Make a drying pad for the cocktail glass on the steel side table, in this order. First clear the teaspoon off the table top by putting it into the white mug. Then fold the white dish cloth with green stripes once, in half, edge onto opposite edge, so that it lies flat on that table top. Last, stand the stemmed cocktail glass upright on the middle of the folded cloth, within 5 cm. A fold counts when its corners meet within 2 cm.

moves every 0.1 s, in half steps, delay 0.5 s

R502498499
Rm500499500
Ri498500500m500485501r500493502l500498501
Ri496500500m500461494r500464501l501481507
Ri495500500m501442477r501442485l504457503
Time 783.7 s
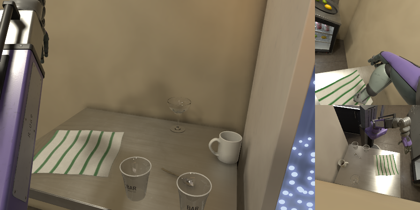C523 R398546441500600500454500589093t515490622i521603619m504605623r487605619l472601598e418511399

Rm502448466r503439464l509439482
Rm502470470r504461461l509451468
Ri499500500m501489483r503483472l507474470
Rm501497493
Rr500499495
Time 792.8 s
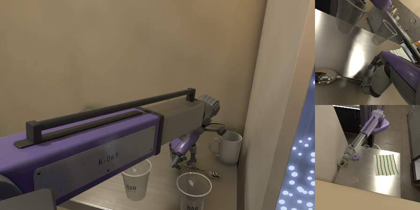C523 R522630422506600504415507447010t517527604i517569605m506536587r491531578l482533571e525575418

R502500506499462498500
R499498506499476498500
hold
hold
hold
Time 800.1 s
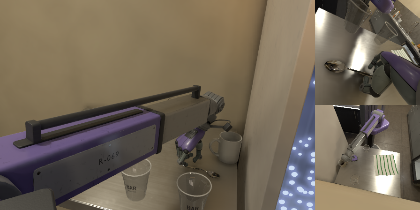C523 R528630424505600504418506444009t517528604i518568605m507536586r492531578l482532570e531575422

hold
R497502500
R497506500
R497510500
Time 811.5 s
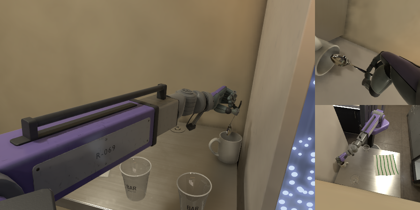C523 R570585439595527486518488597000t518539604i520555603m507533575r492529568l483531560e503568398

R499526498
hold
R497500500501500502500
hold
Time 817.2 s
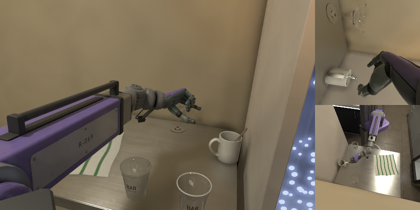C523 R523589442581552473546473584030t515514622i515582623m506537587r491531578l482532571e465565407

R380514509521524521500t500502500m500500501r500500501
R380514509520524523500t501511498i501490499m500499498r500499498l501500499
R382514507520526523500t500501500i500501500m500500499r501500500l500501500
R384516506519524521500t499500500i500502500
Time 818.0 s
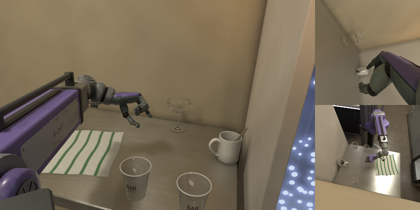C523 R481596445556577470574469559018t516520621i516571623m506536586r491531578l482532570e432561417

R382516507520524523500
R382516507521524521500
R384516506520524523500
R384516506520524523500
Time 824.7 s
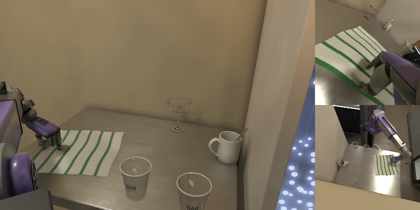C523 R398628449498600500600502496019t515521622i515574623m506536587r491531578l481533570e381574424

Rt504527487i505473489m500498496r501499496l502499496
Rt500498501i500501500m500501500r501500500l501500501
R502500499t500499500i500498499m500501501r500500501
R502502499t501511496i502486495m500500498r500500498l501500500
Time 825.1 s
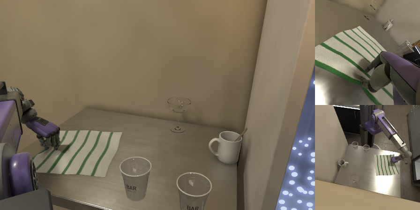C523 R397628449497600500600503496001t514532622i516561622m506536587r491531578l481533570e381574424

Rt503520490i505476489m500498496r500499496l501499496
Rt503524488i505473487m500498496
R502504499t503521491i505478490m500498496r500499496l502499496
Rt502515495i503484494m500499496r500499496l501500496
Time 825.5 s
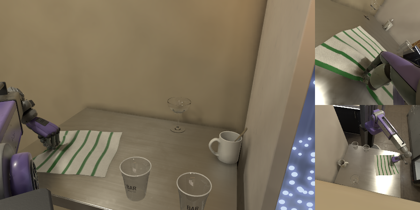C523 R398628449498600500600502496000t515539620i517555620m506536586r492531578l482532569e381574424

Rt501511497i502488496m500499496r500499496l501500496
Rt501507498i502491497m501499496r500499496l501499496
Rt500505499i501494498m501499496r500499496l501500496
Rt500504500i501495499m500499496r500499496l500500498
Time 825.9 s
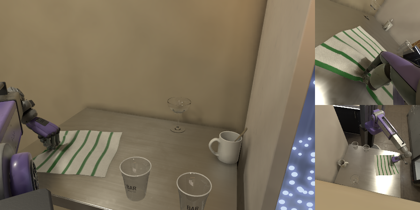C523 R398628449498600500600502496000t516540620i517553620m506535582r492530574l483531566e381574424

Rt500503500i500496499m500500498r500500498l500501501
Rm500500502r499501501l500501504
Rt501512495i502486494m500501503l500501505
Rt503523489i505475488m500500502r500501500l500500503
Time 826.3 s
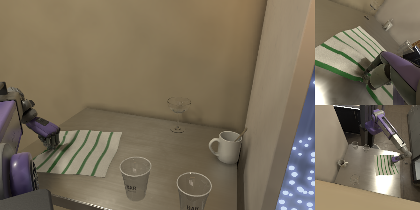C523 R398628449498600500600502496000t516539621i518553620m507533577r492529570l484530561e381574424

Rt505531482i507467481m500500498r500500497l500500499
Rt505531482m500499496r500499496l501500497
Rm500499496r500499496l501500497
Rt505531482m500499496r500500496l501500497
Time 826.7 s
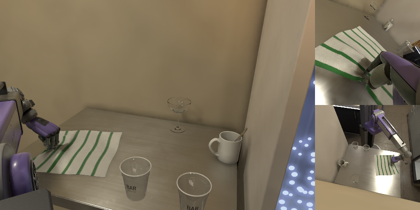C523 R398628449498600500600502496000t515540621i517553620m507533576r492529569l483531561e381574424

Ri507467480m500500497r500500496
Rt505532482
Rr500500497
Rm500500499
hold
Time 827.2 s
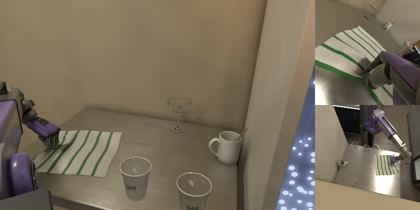C523 R398628449498600500600502496000t515541621i517553620m507532572r492529566l483531558e381574424

R503496500
R504482499
R504468499
R506458498t507531482
R504466499
hold
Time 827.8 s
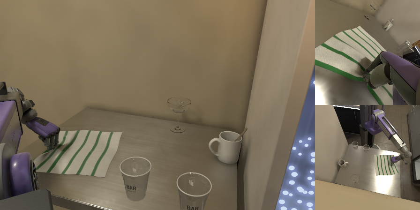C523 R398628449498600500600502496000t514543620i518550619m507533570r492529564l483531557e381574424

Ri507469481
Ri507470482
Rt507527485i505474485
R502498499t504507498i501496498m500500503r499501501l501500503
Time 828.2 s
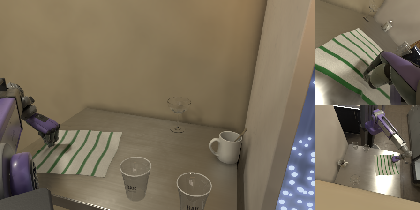C523 R398623449498600500600502496000t513543620i518550619m507533570r492529564l483531557e382569424

Rt504505499i501499499m500500502r499501500l501500502
Rt503510497i502493497m500500501
Rt502512495i502490496m500500498r500500497l500500499
Rt502503498i501498499m500500502r500499500l500500502
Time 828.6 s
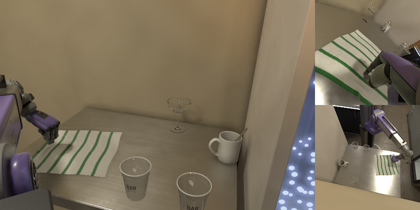C523 R398622449498600500600502496000t511543621i518548619m507533570r492529564l483531557e382568424

Rt500486500i498513502m500500507r500500507l500500506
Rt500474501i497526503m500502513r499501507l500501512
Rt500475501i497525503m500502509l500501507
Rt500485500i497516501m499503509r500501503
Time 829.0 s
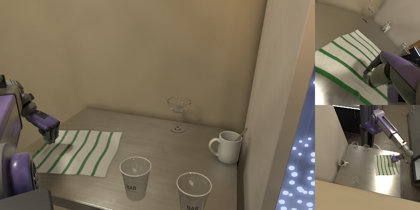C523 R398621449498600500600502496000t514543621i520551620m507533571r492529565l483531558e382568424

Ri498505500r500501503l500501502
Rr500501503
Rt501500500r500501503l500501502
Ri499500500l500501502
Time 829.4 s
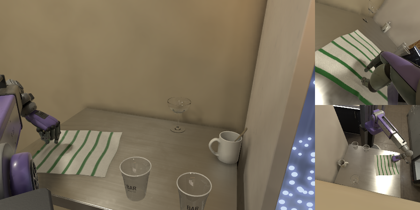C523 R398622449498600500600502496016t514522622i518573623m507534582r491530573l482531565e382568424

Rr500500502l500500504
Rl500500503
Rl500500501
Rl500500501
R499506498501500502500
R492518499501500504500
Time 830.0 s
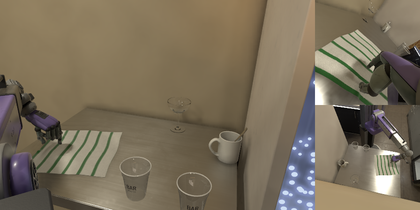C523 R398622449498600500600502496025t515517622i515579623m506536586r492531578l482532570e382568424

R489528499
R492532499
R497524500500498503500
hold
R502502499
Ri500499500
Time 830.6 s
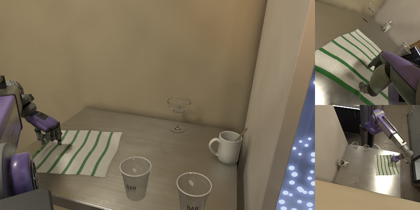C523 R397624449496600500600504496025t515517622i515579623m506536586r492531579l482532571e382570424

hold
hold
Rt500501500i500498500
R502502499
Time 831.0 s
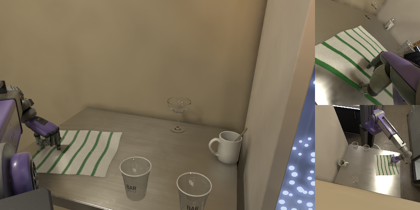C523 R396628449495600500600505497025t515517622i515579623m506536586r492531579l482532571e381573424

R502504499i500498500
R500506500
R500506500
Ri500498500
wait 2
Ri500497500
Rt500503500i500495500
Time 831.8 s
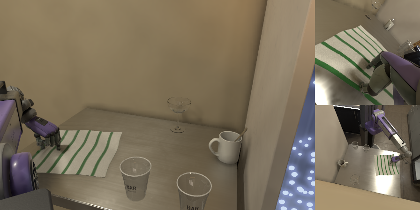C523 R396628449496600500600505497023t515518622i515578623m506536586r492531579l482532571e381573424

Rt500504500
hold
R500504500t500503500i500495500
Rt501509498i502487499m500500499r500500498l501500499
Rt502523493i503473494m501499496r500499496l501499497
Rt503529489i505467490m501498496l502499496
Rt502517494i503481494m500498496r500499496l502499496
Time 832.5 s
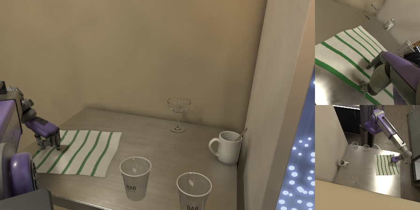C523 R397628449496600500600504497019t515521622i515576623m506536586r492531579l482532571e381573424

R502500499t500504499i500496499m500498496r500499496l502500496
Rt499497502i498503502m500498496r500499496l501499496
Rt499495502i498505502m500499496r500499496l501499496
Rt500495503i499506502m500499496r500499496l501499496
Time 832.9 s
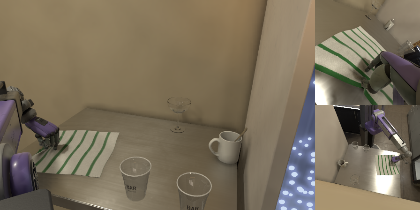C523 R396629449495600500600505497000t517537618i517556620m507535583r492531576l482531568e381574424

Rt500501502i500502501m500499496r500499496l500500498
Rt500501502i500502501m500500498r500500497l500501500
Rm500501501l500501502
Rt500502501i499500500m500502503r500501501l500501504
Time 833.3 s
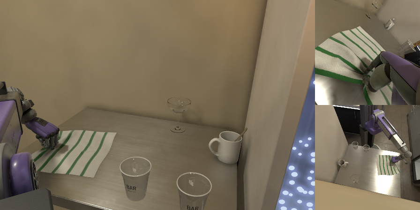C523 R396629449495600500600505497000t516537618i517555621m507533579r492529572l484530563e381573424

Rm500502505r499501503l500501505
Rt500501501m500501505r499501503l500501505
Rm500501504r499501503l500501504
Rm500501503l500501504
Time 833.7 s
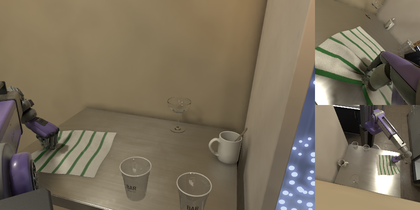C523 R396628449495600500600505497000t516537621i517557621m507532576r492529569l483530561e381573424

Rt500505499i501495499r500500501
Rt501516494i503484495m500500499r500499498l500500501
Rt503527486i505473487m500499496r500499496l501500497
Rt504533481i506468482
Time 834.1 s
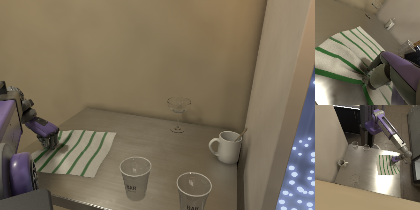C523 R396628449495600500600505497000t516538621i517557621m507534582r491531574l483531566e381573424

Rm500499496r500499496l502500496
Rm500499496r500499496l501500496
Ri507468481m500499496r500499496
Rt505532481m500499496r500499496l500500496
Rm500499496r500499496
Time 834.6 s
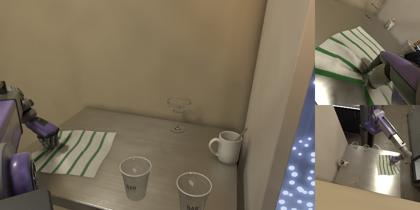C523 R396628449495600500600505497000t516540621i518554621m507535581r491530573l483531565e382573424

Rm500499496r500500496
R502498499i507467481m501499496r500500496l501500499
R502494499m501499496
R504484499r500500497
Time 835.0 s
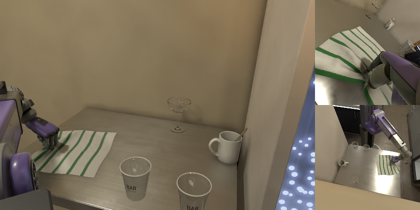C523 R396628449495600500600505497000t515542621i517554620m506534576r492529569l483531560e382573424

R504476499
R504468499
R504466499
R504472499
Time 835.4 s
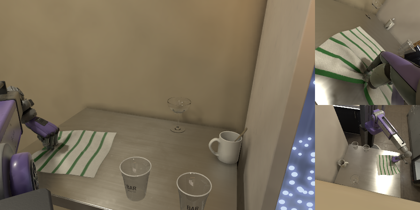C523 R396628449495600500600505497000t515542621i517554621m507533571r492528565l483531557e382573423

hold
hold
hold
hold
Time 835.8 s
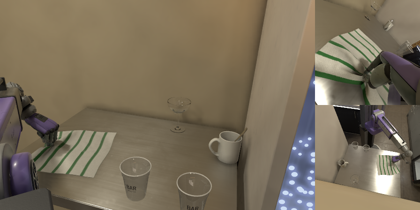C523 R397623449495600500600505497000t515542621i517554621m507532570r492528565l483531557e382569423

R513480497
R525462496
R546448495
R560450497
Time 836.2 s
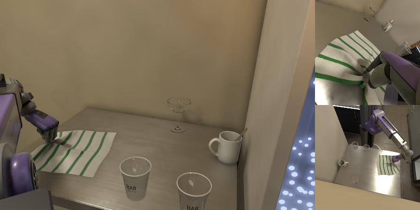C523 R397621449495600500600505497000t515542621i517554621m507532570r492528565l483531557e382567423

R579464498
R586482500
R587506499
R582524498
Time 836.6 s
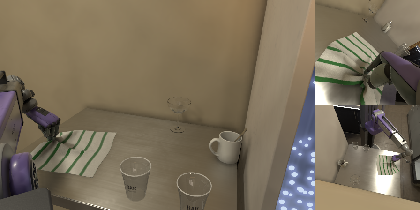C523 R401616448495600500600505497000t515542621i517554621m507532570r492528565l483531557e386563423

R570546496
R555558496
R538560496
R523550497
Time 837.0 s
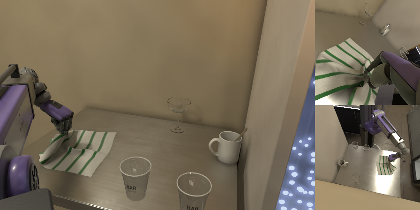C523 R416612448494600500600506497000t515542621i517554621m507532570r492528565l483531557e398559422

R513530497
hold
R502500499
hold
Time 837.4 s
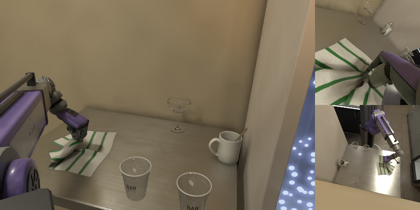C523 R427623448495600500600505497000t515542621i517554621m507532570r492528565l483531557e408567421

hold
hold
Rt505531482i507468482
Rt503521489i504477489m500500503r500501502l501500503
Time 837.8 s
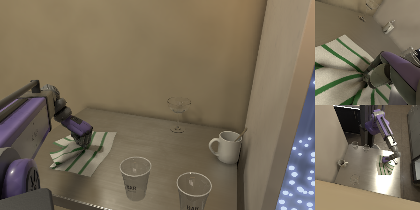C523 R428626448495600500600505497000t515542621i517554621m507532570r492528565l483531557e409571421

Rt501502498i500496499m499502507r500501506l501499507
Rt500487501i498511502m499501512r499502512l499501509
Rt500485501i498514502m499503513r499502509l499501511
Rt500486501i498515502m500503510r499502506
Rt500494501i499506501l499500502
Ri500501500m500501502l500501502
Rt500501500l500501502
Rt500501500i500499500
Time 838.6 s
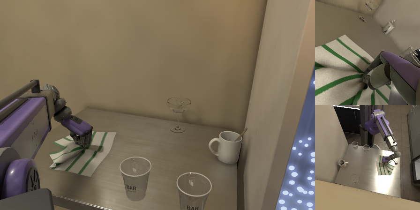C523 R428626448495600500600505497000t515533621i516562622m506534581r491530575l483532565e409571421

hold
hold
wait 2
R506470498500502500500t500496500i500503500
R504446495500504500500t500493500i500507500
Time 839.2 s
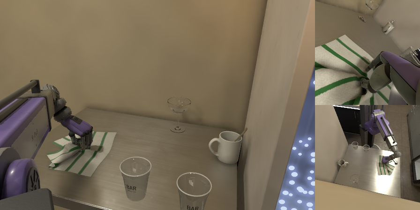C523 R428626448495600500600505497009t515528622i515568623m506536586r491532578l482532570e409571421

R476440485500514500500t500491500i500509500
R439458473500524500500t500493500
R412480467500530500500
R405498465500530500500
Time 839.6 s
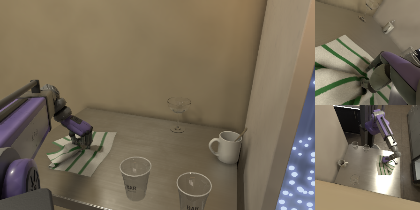C523 R429623448495600500600505496011t515526622i515569623m506536587r491532578l482532570e409570421

R417506468500528500500
R436506476500522500500
R463504485
R485502494
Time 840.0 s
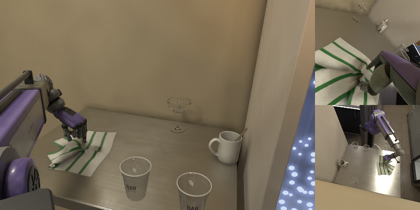C523 R420616444495600501599505484022t515519622i515576623m506536587r491532578l482532570e402563420

hold
hold
hold
hold
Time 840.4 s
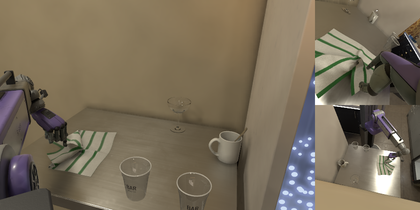C523 R407617439496600502595505470023t515518622i515577623m506536587r491532578l482532570e391564420

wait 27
R492510496500514500500t500504500i500496500
R484522495498526501500
R478534494497534500500
R481538495497530500500
R486540495499520498500
